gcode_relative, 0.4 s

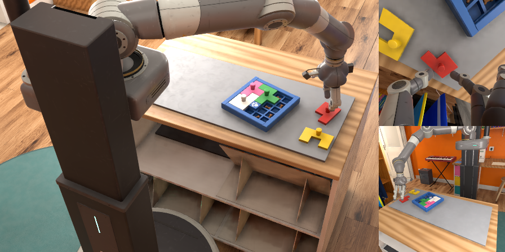R 617 -475 78, 10 -4 -99, 86 50 7, 38, tips 0 -32 176, 30 124 157, 0 30 178, -30 125 157. Camera -698 -673 1170, 63 37 -69, 46 -89 -6

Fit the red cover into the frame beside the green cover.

G91 G1 X-0.1 Y-0.5 Z-22.8 A0.0 B0.0 C0.0 S31.0
M100 (thumb) 0.0 5.0 0.0
M100 (middle) 0.0 -4.1 0.1
